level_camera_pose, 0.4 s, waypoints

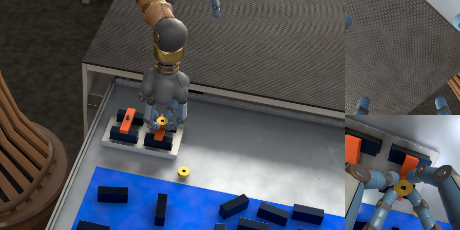R 61 1069 1139, 0 100 0, 80 0 -60, 25, tips 0 -21 176, 23 -1 177, -1 23 177, -21 -1 177. L 94 871 1424, 0 100 0, -33 0 -94, 195, tips 0 110 179, 110 0 179, 0 -110 179, -110 0 179. Camera 1147, 6 68 74, 100 -8 0
R515767535500600500580500440025t500500500i500500500m500500500r500500500 L523718606500600500467500406195t500500500i500500500m500500500r500500500

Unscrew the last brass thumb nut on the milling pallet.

R515767535500600500600500499010t500525483i459501469m501459469r540502469
